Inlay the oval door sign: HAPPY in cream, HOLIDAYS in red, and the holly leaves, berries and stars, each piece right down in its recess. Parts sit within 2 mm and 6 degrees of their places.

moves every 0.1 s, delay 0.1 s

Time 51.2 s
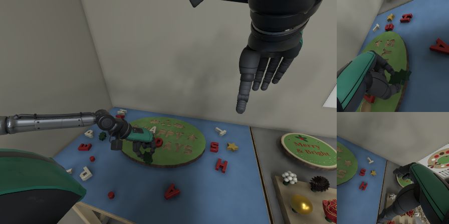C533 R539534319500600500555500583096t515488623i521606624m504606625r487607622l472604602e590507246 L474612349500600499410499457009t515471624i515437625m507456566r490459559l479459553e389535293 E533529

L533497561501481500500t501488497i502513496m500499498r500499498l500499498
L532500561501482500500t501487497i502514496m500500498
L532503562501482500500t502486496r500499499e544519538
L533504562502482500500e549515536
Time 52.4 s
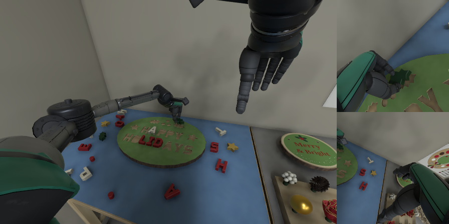C533 R539534319500600500555500583096t515488623i521606624m504606625r487607622l472604602e590507246 L506617408499600499450499413009t515470624i515437626m507455563r490457556l478458551e435554327 E533529

L500501500501500500500
hold
hold
L500503499501501500500
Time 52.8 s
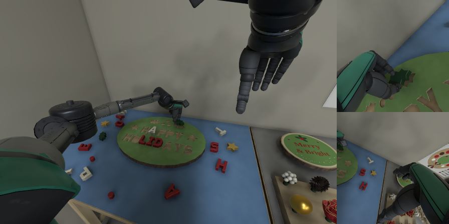C533 R539534319500600500555500583096t515488623i521606624m504606625r487607622l472604602e590507246 L506618408500600500450499413009t515470624i515437626m507455563r490457556l478458551e435554327 E533529

L500507498
L500509498501501500500
L500507499
L500507500
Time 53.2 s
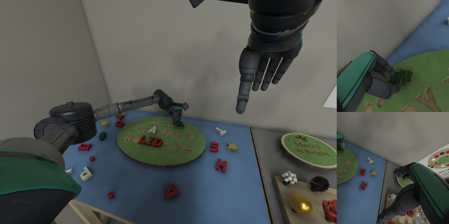C533 R539534319500600500555500583096t515488623i521606624m504606625r487607622l472604602e590507246 L506620408500600501449501414009t515470624i515437626m507455563r490457556l478458551e435555327 E533529

L500507500
L500505500
hold
hold
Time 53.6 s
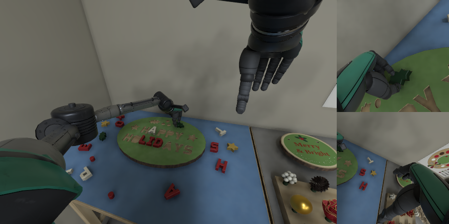C533 R539534319500600500555500583096t515488623i521606624m504606625r487607622l472604602e590507246 L506622408500600501449501414009t515470624i515438626m507455563r490457556l478458551e435556327 E533529

hold
Lt500493498i501507498
Lt500499500i500500501
L500501500t500501500i500499500
Lt500501500i500498500
Lt500502500i499497500
Lt500502500i499497500
Lt500506500i500493500m500500503r500501502l501502502
Lt500506500i500492499m500501504r500502506l500501503
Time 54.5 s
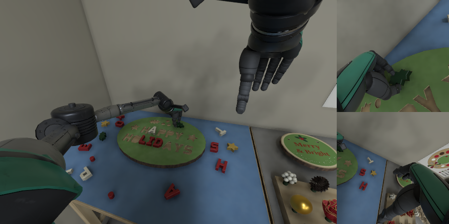C533 R539534319500600500555500583096t515488623i521606624m504606625r487607622l472604602e590507246 L506622408500600501449501414013t515473624i515435626m507455563r490457556l478458551e435556327 E533529

Lt500506500i500493499m499501508r500501505l501502506
Li500497499m499501507r500501503l500501504
L500495499t500504500i500501500m500500506r500500502
L500485499i500503500m500500502r500500502l500500502
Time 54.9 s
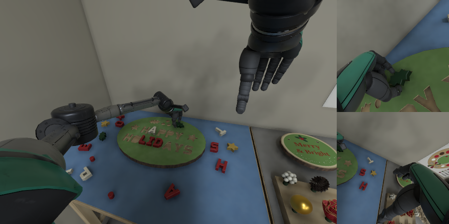C533 R539534319500600500555500583096t515488623i521606624m504606625r487607622l472604602e590507246 L506622408500600501449501414020t515477624i515428625m506457571r490459562l479460556e436556327 E533529

L504476497t499500500m500500502r500500502e496489502
L510475493500499500500t500497500i500502500r500500502e498488502
L523480484499498500500t500496500r500500502l500500501
L537488475499497500500m500499501l500500501
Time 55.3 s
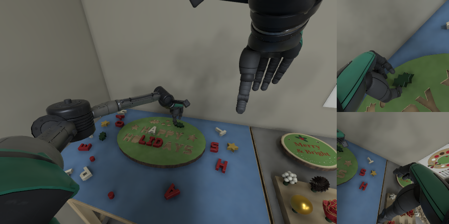C533 R539534319500600500555500583096t515488623i521606624m504606625r487607622l472604602e590507246 L507615407500600501450501414020t515479624i515430625m506457573r490459564l478460558e434553327 E533529

L548495468500496500500r500501501
L551497466500495500500r500501501
L551498466500495500500e528502504
L550499466500496501500e533500504
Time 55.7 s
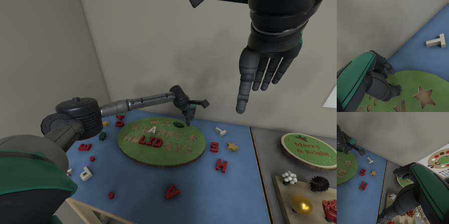C533 R539534319500600500555500583096t515488623i521606624m504606625r487607622l472604602e590507246 L524612395500600501455501411018t515476624i515430625m506456574r490460566l478460559e441553329 E533529

L550501466499496501500e536501502
L550501466499496500500e539503500
L549502467500495500500e540504497
L547503469500495500500e541504495
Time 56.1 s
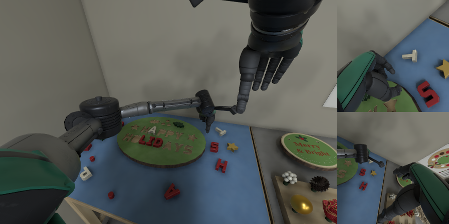C533 R539534319500600500555500583096t515488623i521606624m504606625r487607622l472604602e590507246 L544612382499600500460500408018t515476624i515431625m506456574r490460566l478460559e455553330 E533529

L539507474500496500500
L528513481
L516517489500499500500
L506517495
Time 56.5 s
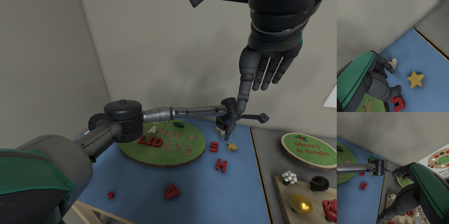C533 R539534319500600500555500583096t515488623i521606624m504606625r487607622l472604602e590507246 L560615371499600500465500406018t515476624i515431625m506456574r490460566l478460559e469556327 E533529

L501512499
L500505500
L500501500
hold
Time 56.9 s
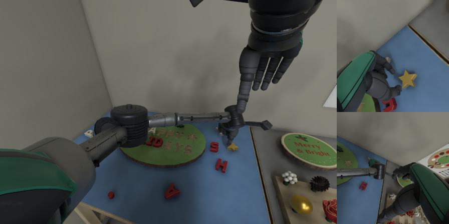C533 R539534319500600500555500583096t515488623i521606624m504606625r487607622l472604602e590507246 L562620370499600500465500406018t515476624i515431625m506456574r490460566l478460559e471558326 E533529

hold
L505504496t500504500i500496500
L509509493500501501500t500505500i500495500
L509512494
L504512498
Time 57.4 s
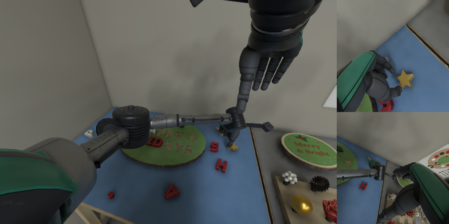C533 R539534319500600500555500583096t515488623i521606624m504606625r487607622l472604602e590507246 L564621369499600500465499406022t515479624i515427625m506456574r490460566l478460559e473559325 E533529

L500510500
L499507500
L500503500
hold
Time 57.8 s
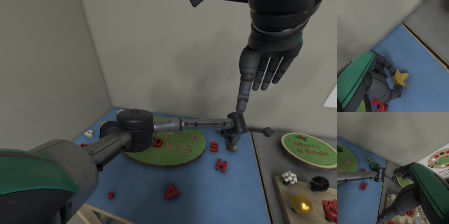C533 R539534319500600500555500583096t515488623i521606624m504606625r487607622l472604602e590507246 L565626368498600500465499406025t515481624i515426625m506456574r490460566l478460559e475561324 E533529

hold
L500500499
hold
Lt500495500i500504500
hold
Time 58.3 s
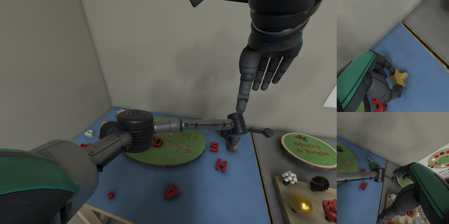C533 R539534319500600500555500583096t515488623i521606624m504606625r487607622l472604602e590507246 L565626368499600500465499406025t515481624i515426625m506456574r490460566l478460559e475561324 E533529

Li500504500
Lt500496500i500504500
Li500504500
Lt500497500i500504500
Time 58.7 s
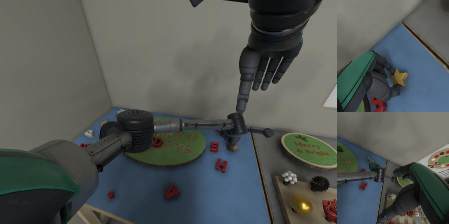C533 R539534319500600500555500583096t515488623i521606624m504606625r487607622l472604602e590507246 L565626368499600500465499406017t515476624i515430625m506456574r490460566l478460559e475561324 E533529

Lt500497500i500504500
Lt500496500i500504500
Lt500499500i500502500
Lt500495499i500505499m500500499r500500499
Lt501489497i502511497m500500497r500500497l501500498
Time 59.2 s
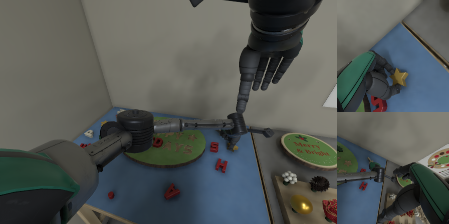C533 R539534319500600500555500583096t515488623i521606624m504606625r487607622l472604602e590507246 L565626368499600500465499406013t515473625i515434626m506456574r490460566l478460559e475561324 E533529

Lt501483495i502516495
L500494500t501484495m500500497r500500497l501499497
L500484500t501484495i502517495m500500497r500500497
L495474502m500500497r500500497l500500498e492487506
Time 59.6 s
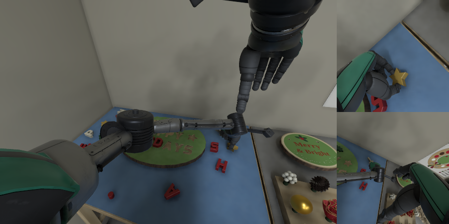C533 R539534319500600500555500583096t515488623i521606624m504606625r487607622l472604602e590507246 L565626368498600500465499406010t515471624i515435625m506456571r490460563l479460557e475561324 E533529

L487470504500499500500m500500497r500500497l500500498e484485509
L471473510500497500500m500500497r500500497l500500498e471487511
L455481514500496500500e458491511
L443488519500496500500m500500497r500499498l500499498e449493508
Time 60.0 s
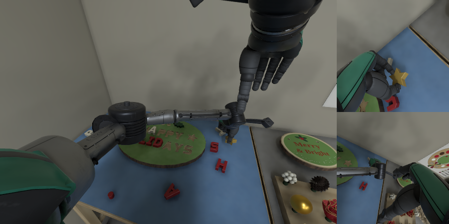C533 R539534319500600500555500583096t515488623i521606624m504606625r487607622l472604602e590507246 L560615370499600500466500406010t515471624i515435625m506456568r490460559l479460554e468556328 E533529

L439495520500496500500e448495504
L440500520499496500500m500500497l500499498e451496500
L443502519499495501500m500499498r499499499e455496497
L452504516500496501500
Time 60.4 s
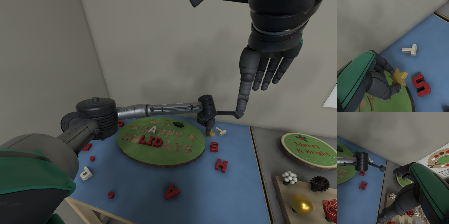C533 R539534319500600500555500583096t515488623i521606624m504606625r487607622l472604602e591507246 L537612377499600500472500404010t515471624i515435625m507456564r491459558l478459552e448554329 E533529

L466507512
L481510507500499500500r500499499
L492512503
L498510500
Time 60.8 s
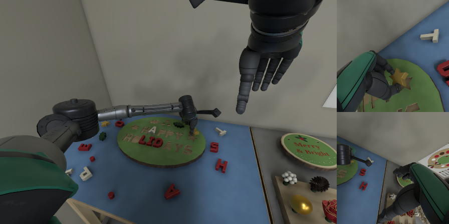C533 R539534319500600500555500583096t515488623i521606624m504606625r487607622l472604602e590507246 L522615383499600500475500403011t515471624i515435625m507455563r490459557l478458551e437553328 E533529

hold
L501501499
hold
L500500500
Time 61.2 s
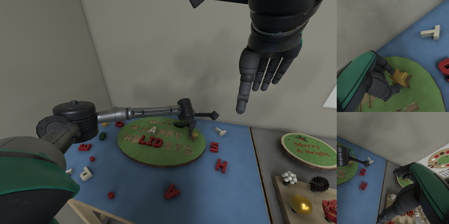C533 R539534319500600500555500583096t515488623i521606624m504606625r487607622l472604602e590507246 L521618383499600500476500403011t515471624i515435625m507455563r490458556l478458551e436554328 E533529

L500500500
L500503499500499500500
L500506498501498501500
L500508498
L500507499
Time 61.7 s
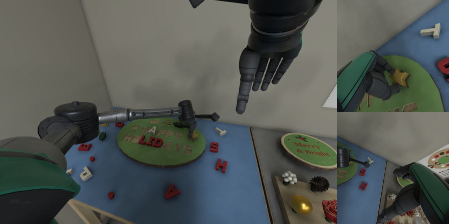C533 R539534319500600500555500583096t515488623i521606624m504606625r487607622l472604602e590507246 L521620382498600501477500403011t515471624i515435625m507455563r490458556l478458551e437555328 E533529

L500507500
L500507500
L500505500
hold
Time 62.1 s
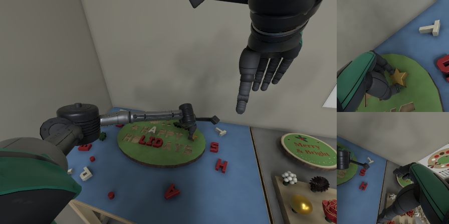C533 R539534319500600500555500583096t515488623i521606624m504606625r487607622l472604602e590507246 L521622382498600501477501403011t515471624i515436625m507455563r490458556l478458551e438556327 E533529

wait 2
Lt501488497i502512496r500499500
Lt500496499i500504499
Lt500501500i500499500r500501500
Li500499500r500501500
Lt500502500i500498500
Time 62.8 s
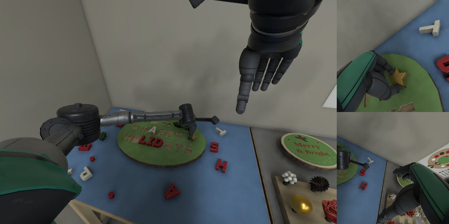C533 R539534319500600500555500583096t515488623i521606624m504606625r487607622l472604602e590507246 L521622382498600501477501403013t515472624i515434625m507455563r490458556l478458551e438556328 E533529

Lt500502500i500498500
Lt500504500i500496500
Lt500505500i500496500
Li500496500
Lt500504500i500497500
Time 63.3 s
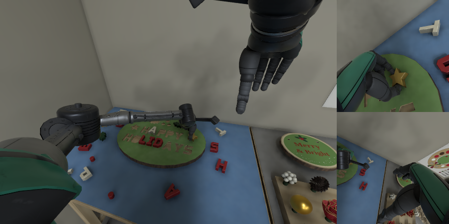C533 R539534319500600500555500583096t515488623i521606624m504606625r487607622l472604602e590507246 L521622382498600501477501403017t515476624i515431625m507455563r490458556l478458551e438556328 E533529

L500499499
L500490499
L501480499t501497500i500503500m500501511r500501509l501503508
L506475497500501499500t501489498i501510498m500501508r500501507l501502506
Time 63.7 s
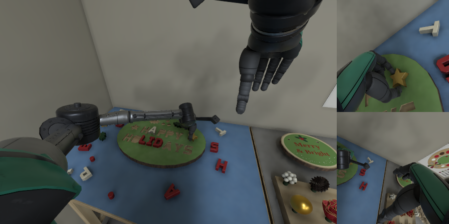C533 R539534319500600500555500583096t515488623i521606624m504606625r487607622l472604602e590507246 L521620382498600501477501403021t515478624i515429625m507455563r490458557l478459551e438556327 E533529

L514478492t500499501i499500501m500501509r500501508l500502507e505492503
L527485484500503500500i499497501r500500502l500500503e517494505
L538493479499504500500r500500502
L543499476499505500500
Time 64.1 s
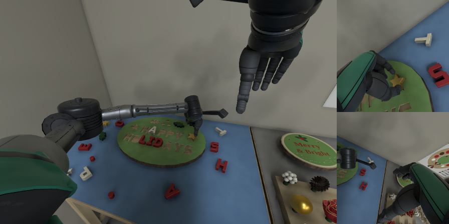C533 R539534319500600500555500583096t515488623i521606624m504606625r487607622l472604602e590507246 L529612378499600501474501403017t515476624i515430626m507457574r490460565l479461559e440553329 E533529

L540503478499504500500t500501500
L530509483500503500500
L519514489500502499500
L509517494
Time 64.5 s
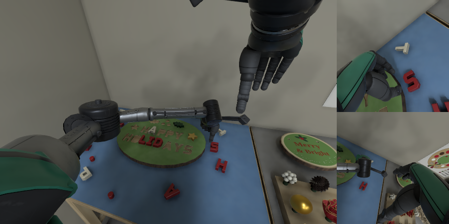C533 R539534319500600500555500583096t515488623i521606624m504606625r487607622l472604602e590507246 L543615370499600500470500405019t515477624i515430626m507457574r490460566l479461560e451555329 E533529

L503515498
L500509500
hold
hold
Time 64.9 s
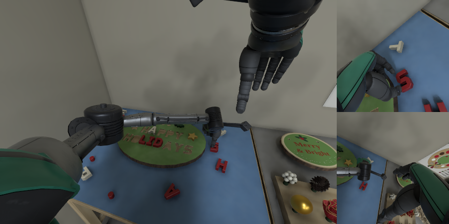C533 R539534319500600500555500583096t515488623i521606624m504606625r487607622l472604602e590507246 L545620369499600500469500405019t515477624i515430626m507457574r490460566l479461560e454558328 E533529

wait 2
L502502499t500502500i500498500
L504504498t500507500i500493500
L506505497500501501500t500513500i500487500
L505505498t500514500i500487500e507499500
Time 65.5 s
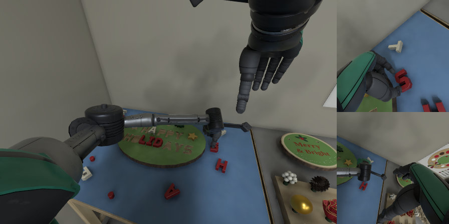C533 R539534319500600500555500583096t515488623i521606624m504606625r487607622l472604602e590507246 L545621369499600500469500405025t515481625i515425626m507457574r490460566l479461560e455559328 E533529

L503508499e505499500
L501510500
L500510499
L500507500
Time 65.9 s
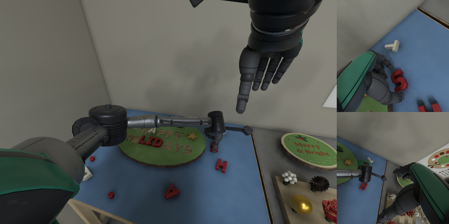C533 R539534319500600500555500583096t515488623i521606624m504606625r487607622l472604602e590507246 L547624368499600500468500405042t515492625i515414626m507457574r490460566l479461560e456559328 E533529

L500503500
hold
hold
hold
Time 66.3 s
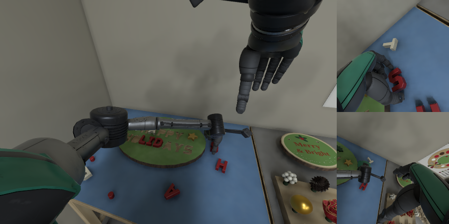C533 R539534319500600500555500583096t515488623i521606624m504606625r487607622l472604602e590507246 L547626368499600500468500405042t515493624i515414626m507457574r490460566l479461560e456560328 E533529

hold
hold
L500500499
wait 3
Lt500495500i500503500
hold
Lt500495500i500503500
Lt500496500i500504500
Li500504500
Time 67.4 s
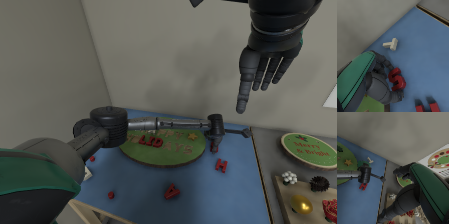C533 R539534319500600500555500583096t515488623i521606624m504606625r487607622l472604602e590507246 L547626368499600500468500405037t515489624i515417626m507457574r490460566l479461560e456560328 E533529

Lt500497500i500504500
Lt500497500i500505500
Lt501496500i500505500
Lt501500500i500501500
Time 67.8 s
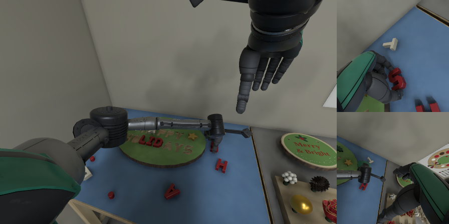C533 R539534319500600500555500583096t515488623i521606624m504606625r487607622l472604602e590507246 L547626368499600500468500405031t514485625i515422626m507457574r490460566l479461560e456560328 E533529

Lt501494499i501507499m500500499r500500499l500500499
Lt501487498i502513497m500500497r500500497l500500497
Lt501482497i502518496l501500497
L500494500m500500497r500500497
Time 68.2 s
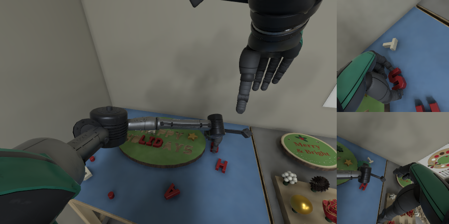C533 R539534319500600500555500583096t515488623i521606624m504606625r487607622l472604602e590507246 L547626368499600500468500405029t515484624i516425625m507457572r490460563l479461557e456560328 E533529

L500483500t500481497i501517497m500500497r500500497l501499497
L496474499t501481497m500500497
L487471497m500500497r500500497l500500498
L472475495m500500497r500500497l500500498
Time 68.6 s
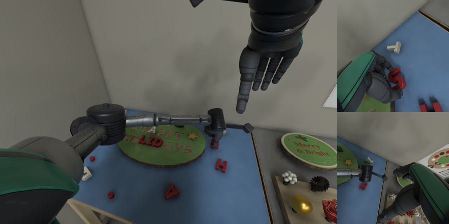C533 R539534319500600500555500583096t515488623i521606624m504606625r487607622l472604602e590507246 L546619368499600500468500405028t515484624i515424625m507457569r490460561l479460555e455558329 E533529

L455481493
L445490491500499500500t501482497m500500497r500499498l500499498e446489495
L443497490e446489491
L452503491
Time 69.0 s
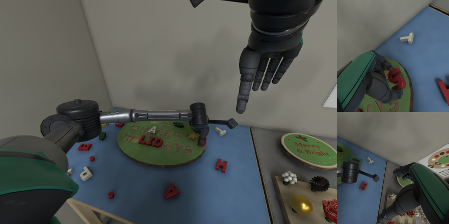C533 R539534319500600500555500583096t515488623i521606624m504606625r487607622l472604602e590507246 L528612365499600501469501405028t515484624i515424625m507457565r491459558l479460552e439554328 E533529

L465508494m500499498r499499499l500499499
L481510497
L492512498
L498511499m500499499r500499499
